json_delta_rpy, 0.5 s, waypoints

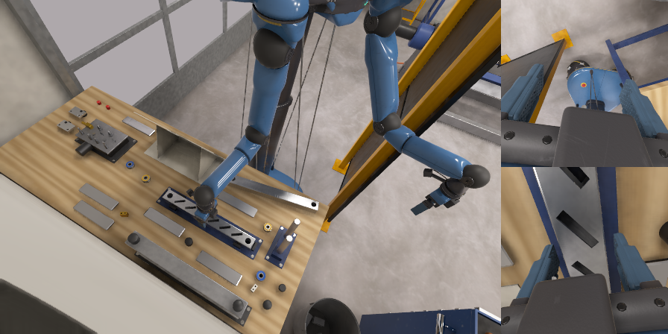R 205 -510 849, -1 0 -100, 53 -85 0, 68. L 623 231 1069, 0 0 -100, 0 -100 0, 94. Base. Camera 593 -614 1884, -43 33 -84, 48 87 9

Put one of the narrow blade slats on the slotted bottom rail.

{"right": {"position": {"x": 27.3, "y": -23.8, "z": 43.1}, "rotation": {"roll": -1.2, "pitch": 12.4, "yaw": 0.9}}, "left": {"position": {"x": -0.3, "y": 0.4, "z": -0.1}}}
